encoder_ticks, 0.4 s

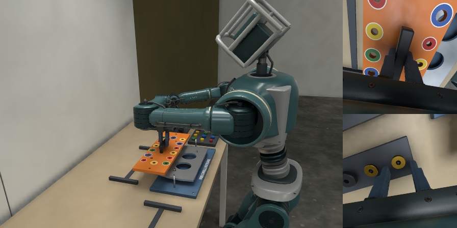R joints 65 44 -74 75 -106 84 -152, 536 -297 43, 0 2 -100, -3 100 2, 38. L joints 89 12 -97 89 -91 83 -6, 448 -8 125, 0 0 -100, -99 -13 0, 18. Torso joints 426. Base. Camera -129 1049 699, 42 -84 -34, -90 -44 -4
2792,2549,1206,2904,846,2999,317,38,3059,2189,943,3057,1010,2988,1980,18,426,0,0,2048

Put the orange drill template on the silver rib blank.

2787,2547,1204,2899,843,2991,316,38,3076,2177,947,3248,1005,3000,2182,0,431,0,0,2048
